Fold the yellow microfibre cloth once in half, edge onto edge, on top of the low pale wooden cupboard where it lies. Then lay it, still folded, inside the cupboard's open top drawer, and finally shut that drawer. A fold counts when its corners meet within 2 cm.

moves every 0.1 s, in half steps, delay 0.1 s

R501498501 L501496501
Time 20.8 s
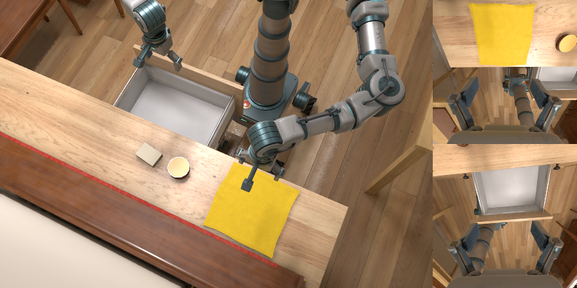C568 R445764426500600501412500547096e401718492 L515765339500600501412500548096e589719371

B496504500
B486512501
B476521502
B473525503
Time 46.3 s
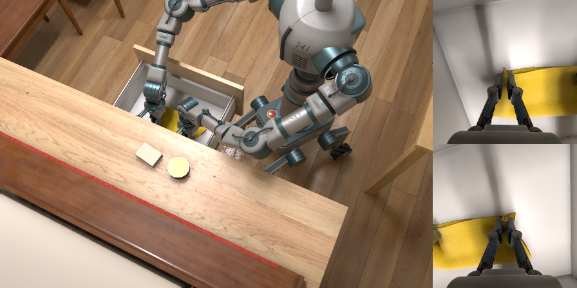C568 R417879428487598483420500560013e453788502 L451878409487598483420500560015e518799371

hold
hold
R495498503 L509500496
R486496509 L519498490
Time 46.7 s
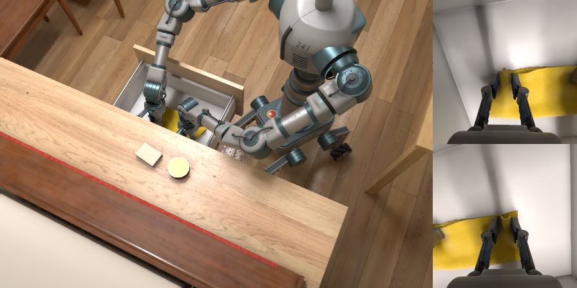C568 R417879428487598483420500560026e453788502 L451878408487598483420500560026e518798370

R476496515 L528498484
R474496516 L531498482
R477486517 L531490482
R483470519 L529472488
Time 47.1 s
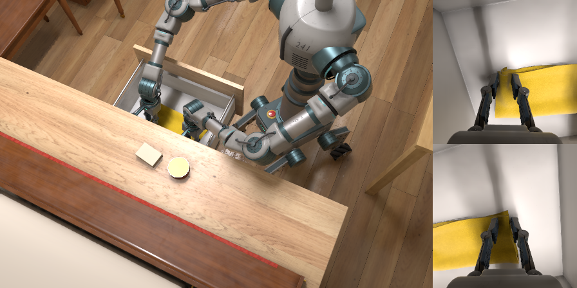C568 R412878431487598483420500560026e453788503 L456877405486598483420499560026e521798364

R490450518 L523452497
R498436516 L516436504e494468482
R506426518 L513426513e488462489
R513420524 L513420522500500498500
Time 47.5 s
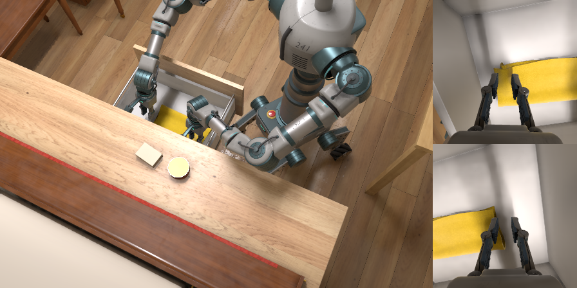C568 R410866435487598483420500560026e451781511 L460865406486598483420499561026e522792359

R518414527502500499500 L516414530
R520412529e498452536 L515412534503498497500
R515432522 L510432527
R510466511 L506466512
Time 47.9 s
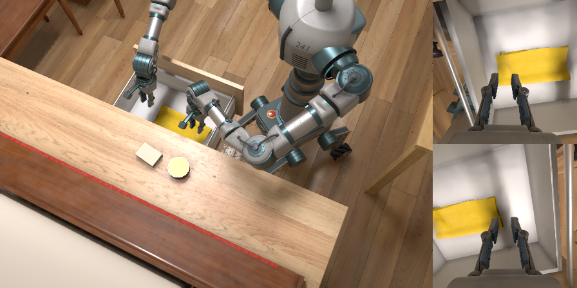C568 R413849441487598483420500560026e451771520 L463848412488598484420500560026e519785358

hold
hold
hold
hold
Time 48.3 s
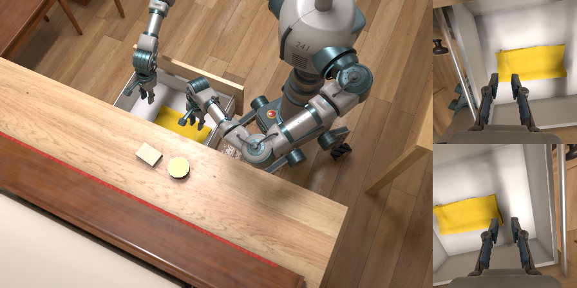C568 R414849441488598484420500560026e451770520 L463848413488598484420500560026e519785358

hold
R502494499 L502496499
hold
hold
hold
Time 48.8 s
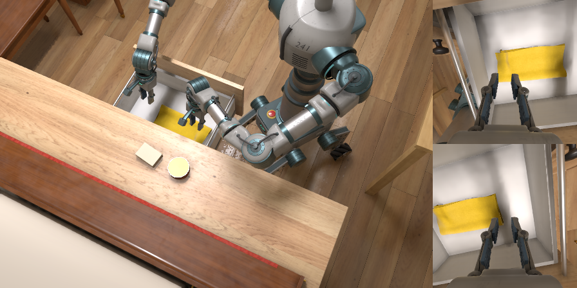C568 R414848441488598484420500560026e451770520 L463847413488598484420500560026e519784358

R510524484502498499524
R520550468
R524564460502496499500
R521560462
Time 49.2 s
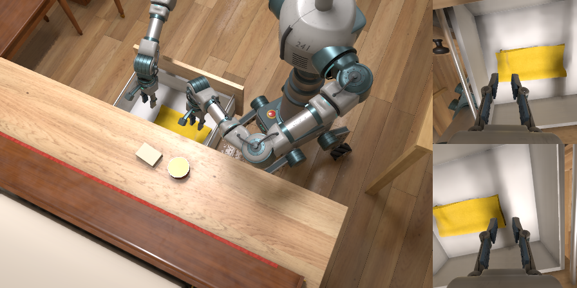C568 R416856437489598485419500559045e450775514 L463848413488598484420500560026e519785358

R523560462500496500500
R523560464
R517556469500498500500
R514548475502498500500
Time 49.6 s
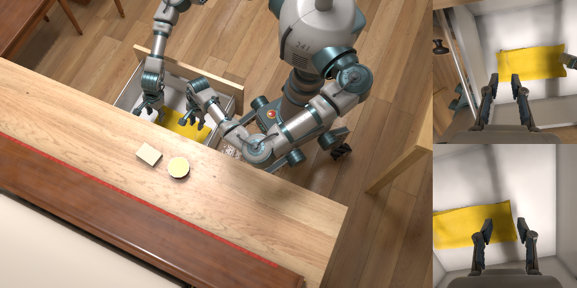C568 R420870429490598485418500557050e451783504 L463847413488598484420500560026e519784358

R512536482
R509528490
R505524497
R504524499
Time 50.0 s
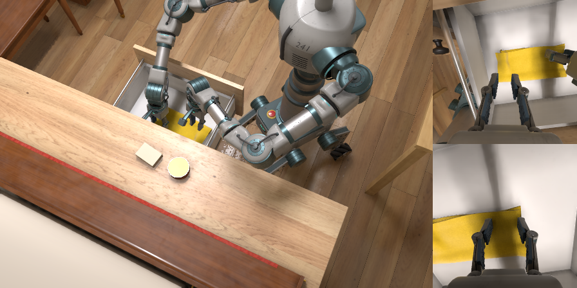C568 R422878426490599486418500557050e453788500 L463847413488598484420500560026e519784358

R502514500
hold
hold
hold
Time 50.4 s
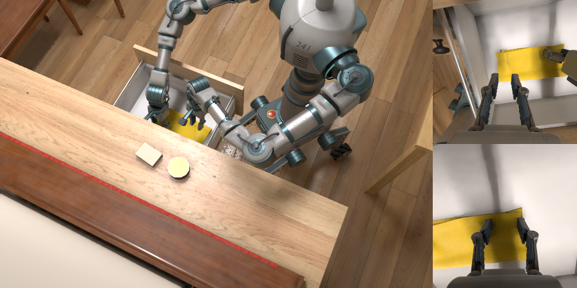C568 R422880425490598486418500557051e453788499 L463847413488598484420500560026e519785358

R502506500500498500490
R502502500500498500490
R502502500500500500490
R503504503500500500490
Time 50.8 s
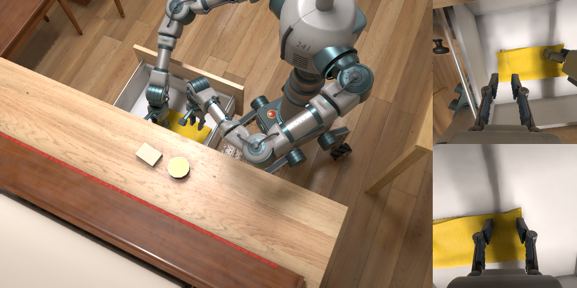C568 R422880425490598485417500556042e453788499 L463848413488598484420500560026e519785359

R503504503500500500490
R501506502500500500490
R501506502500500500490
R503506503502500500490
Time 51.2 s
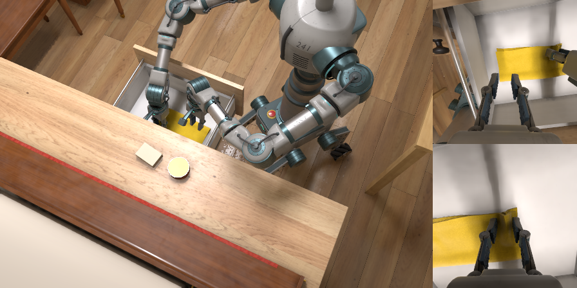C568 R422879425490598485417500556024e453788500 L463847413488598484420500560026e519785358

R504506501502500500490
R504506501500500500491
R503506503500500500492
R501506502500500500494
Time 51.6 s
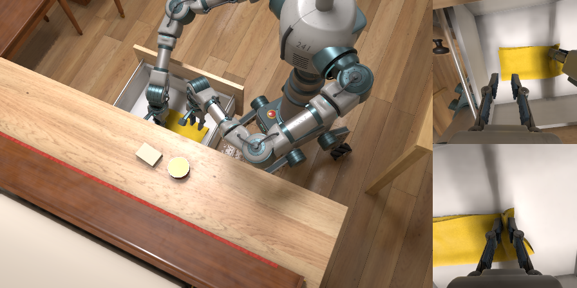C568 R422879425490598485417500556010e453788500 L463847413488598484420500560026e519785358

R501506502502500500495
R501506502502500500495
R501506504500500500495
R492502508
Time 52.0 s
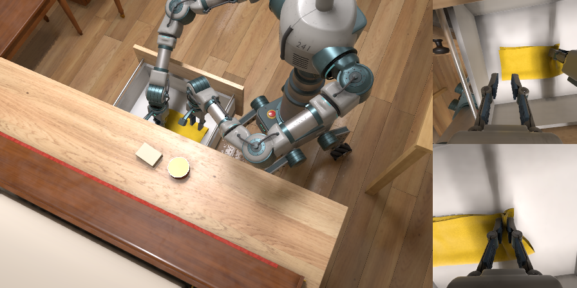C568 R422879425490598485417500556009e453788500 L463847413488598484420500560026e519785358

R480500514
R476496517502500500500
R478494515
R485494511
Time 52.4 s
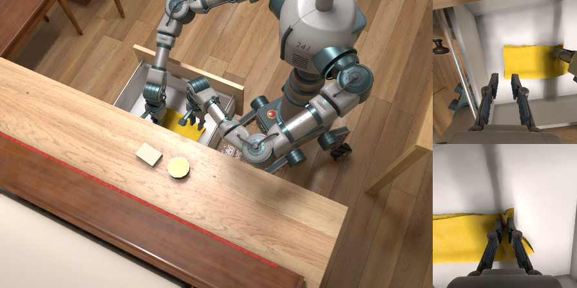C568 R418879428490598485417500556009e453788500 L463848413488598484420500560026e519785358

hold
hold
hold
hold
R502496500500500500518
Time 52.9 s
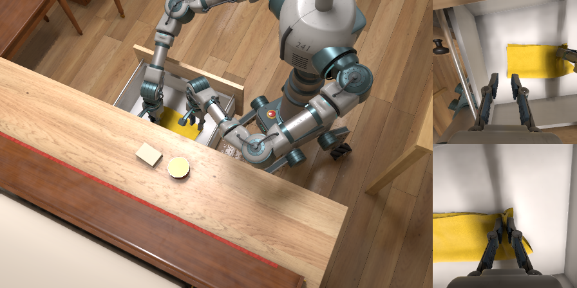C568 R417879428490598485417500556008e453788501 L463847413488598484420500560026e519784358

hold
hold
hold
R497498503
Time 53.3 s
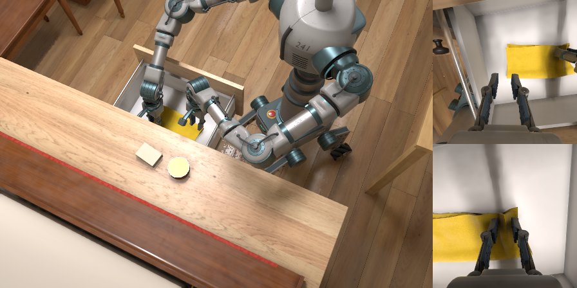C568 R416879429490598485417500556027e453788501 L463847413488598484420500560026e519784358

R486498509
R476498515
R476498517
R478490515
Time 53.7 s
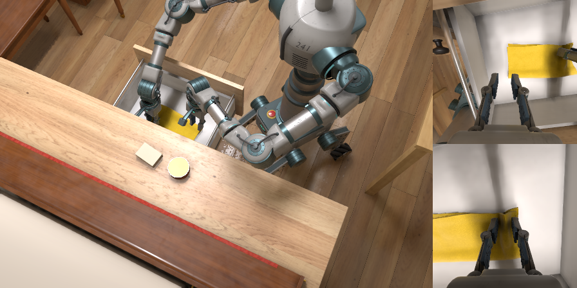C568 R413879431490598485417500556027e453788501 L463847413488598484420500560026e519784358

R484472517
R490452516
R499436514
R509426514
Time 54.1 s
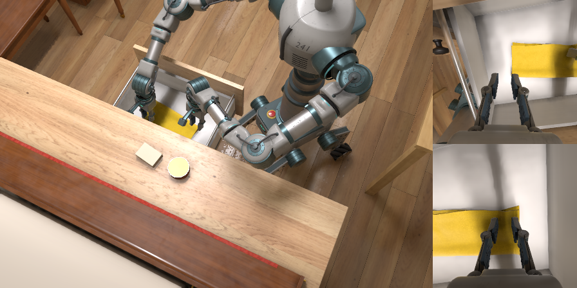C568 R409872434490598485417500556027e451783506 L463847413488598484420500560026e519784358

R517418516
R522414520e493452537
R524412520
R521430517
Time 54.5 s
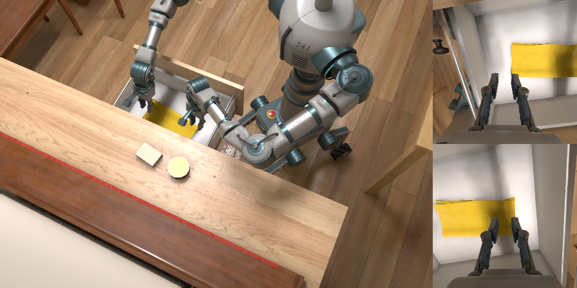C568 R412855438490598485417500556027e450773516 L463848413488598484420500560026e519785358

R513466507
hold
R502498499
hold
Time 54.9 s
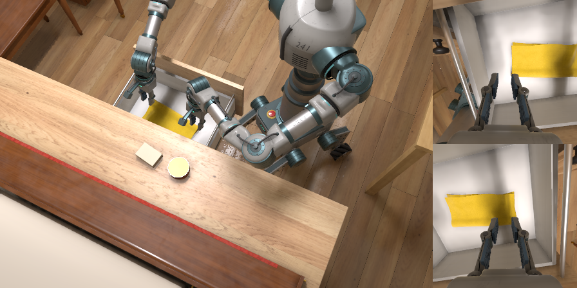C568 R414849440490598485417500556027e450771518 L463848413488598484420500560026e519785358

R510474509498502501473 L505476503500502500500
R526438522495508505500 L506442512502506499500
R537410535492512506500 L506416518502508499500e487456501
R540404538492512506500 L510408521503508497500
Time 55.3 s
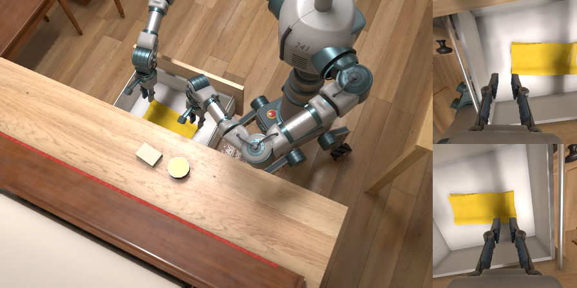C568 R417840443487598483420500560002e452766527 L463840414488598486422500562026e518779358

R542406540492512506500 L510408517505506497500
R541412544493514504500 L513410513505506497500
R544430557490512506500 L517418506503506497500
R548460577489508510500 L525434498503506497500
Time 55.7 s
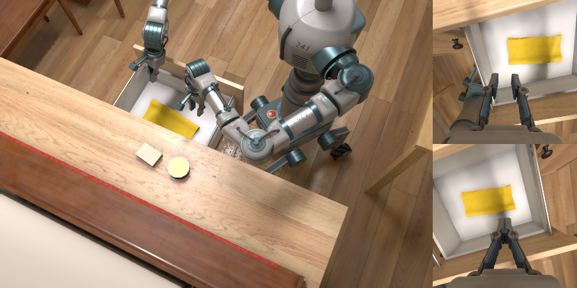C568 R426821452480596478426500567000e458760544 L466820418489599489425499566026e517771357

R551484592489504512500 L531446491503506497500
R550496596489504512500 L534452487503506497500e511476480
R550500596487504511500 L535454483503504497500e514468476
R550502596487502511500 L535454481503504497500e516456477
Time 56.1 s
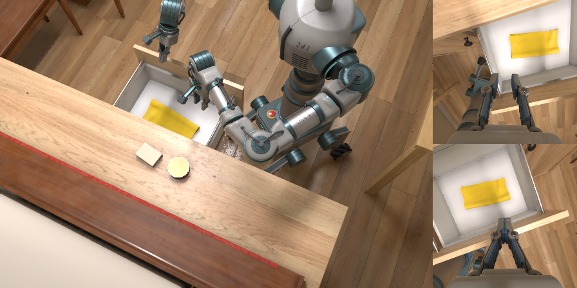C568 R436818472471591470429500570000e476762568 L472809416491599491428499570026e520765352

R544514586489502512500 L533458483501504496500e515458481
R537538572489502514500 L528464486500504498500e514470483
R522564546487502513500 L519476490502502499500e509488490
R509582514487502511500
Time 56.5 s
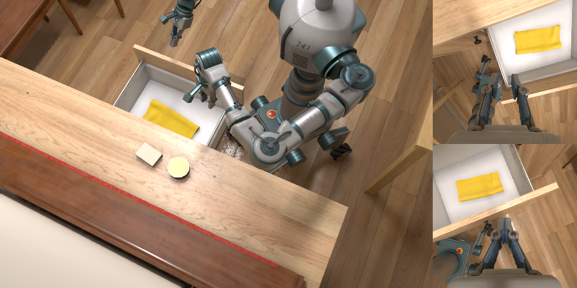C568 R444824489461584462430500571000e498764582 L478801412492599493430500572026e523758347

R498588491491500512500 L502498499
R490584479491500512500
R489562469492500508500
R485530458
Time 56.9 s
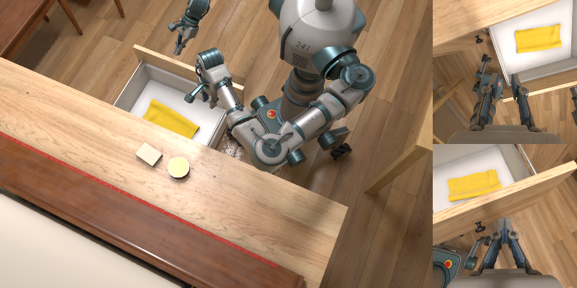C568 R443843487455577456430500572000e491766578 L478801412493599493430500572026e523758347

R481508450
R476500445
R471496432e431504445
R459496411e417504425
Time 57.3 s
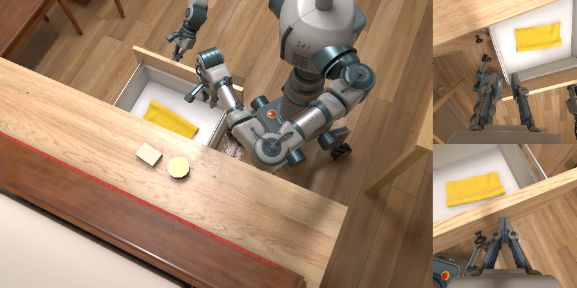C568 R439846478454577456431500572000e478768569 L479801413492599493430500572026e523758347

R455496401498498501500e419504416
R455496399e428508413
R457494402
R457492402
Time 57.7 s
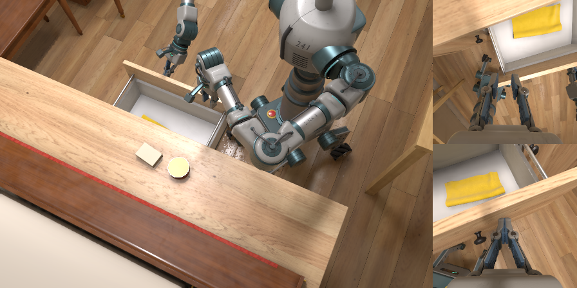C568 R430846459454577455430500572000e463769551 L478801412493599493430500572026e523758347

R459492402
R457492402495500503500
R457490402
R457490400
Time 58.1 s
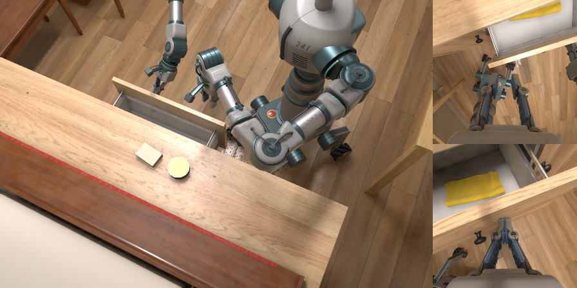C568 R420847439454576455431500572000e454771533 L478801412492599493430500572026e523758347

R462490407e475496412
R468490419
R475490433
R481490448
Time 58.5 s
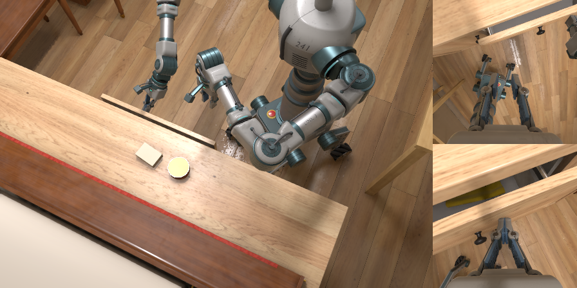C568 R412847422453576455431500572000e450770516 L478801412493599493430500572026e523758347

R485490458
R485490460
R490490465
R495490478
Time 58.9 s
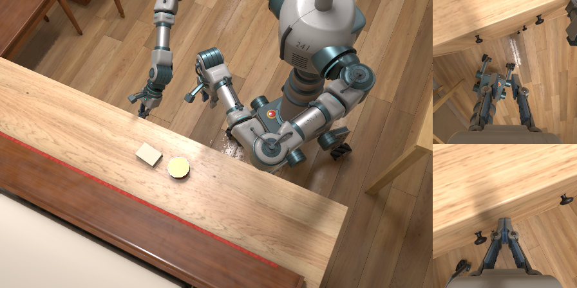C568 R409847415453576455430500572000e449771510 L478801412493599493430500572026e523758347

hold
hold
hold
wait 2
L503498495
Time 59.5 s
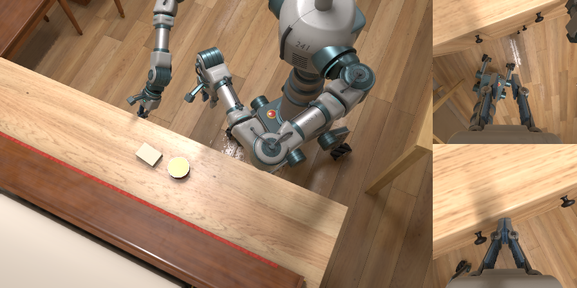C568 R409847415453576455430500572000e449771510 L478801412493599493430500572026e523758347

hold
hold
hold
R514480520498498500540
R531468552500498498540
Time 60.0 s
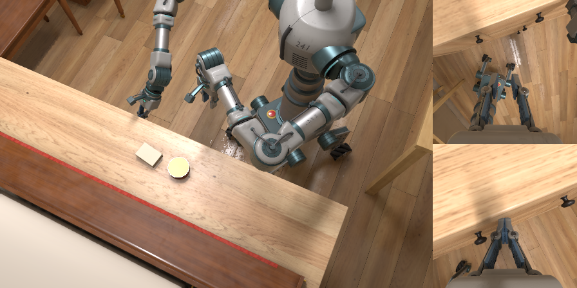C568 R409846415454576455430500572000e449770512 L478801412493599493430500572026e524758347

R539468579503500497540
R541468581503500497540
R538470583505500495537
R536472576505500495500
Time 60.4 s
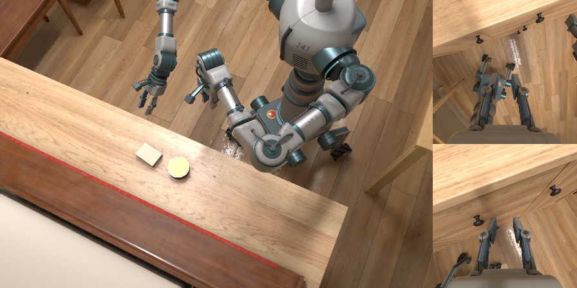C568 R417840431456578456430500571052e453765530 L479801412492599493430500572026e523758347

R524482547
R511492515 L502498499
R504496501
hold
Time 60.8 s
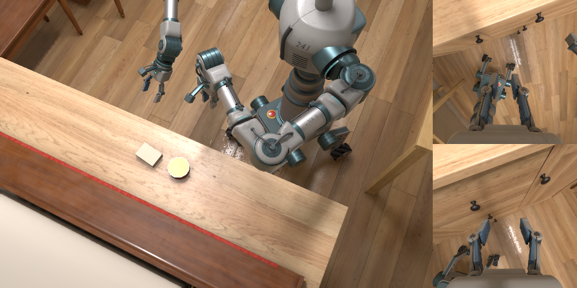C568 R421837439457579457430500571060e455764536 L478801412493599493430500572026e523758347

hold
hold
hold
hold
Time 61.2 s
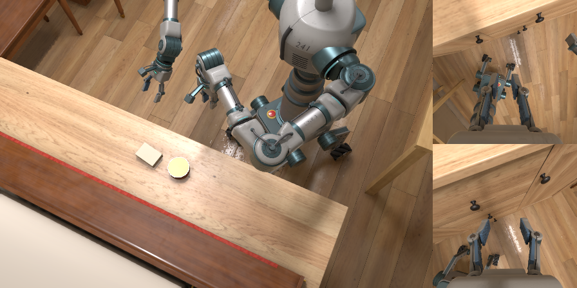C568 R421837439457580457430500571060e455764536 L478801412493599493430500572026e523758347

hold
hold
hold
hold
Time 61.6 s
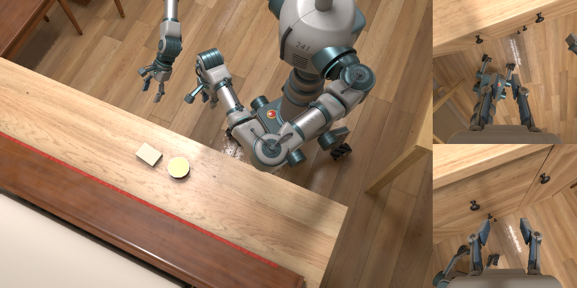C568 R421837439457580457430500571060e455764536 L478801412493599493430500572026e523758347

hold
hold
hold
hold
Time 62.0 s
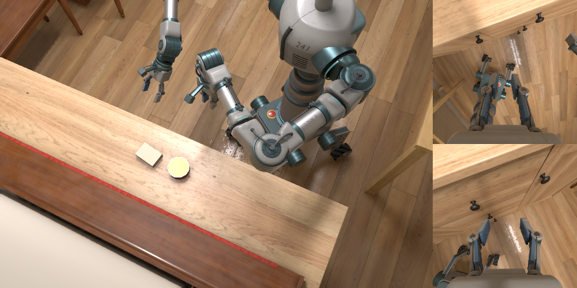C568 R421837439457580457430500571060e455764536 L478801412493599493430500572026e523758347

done
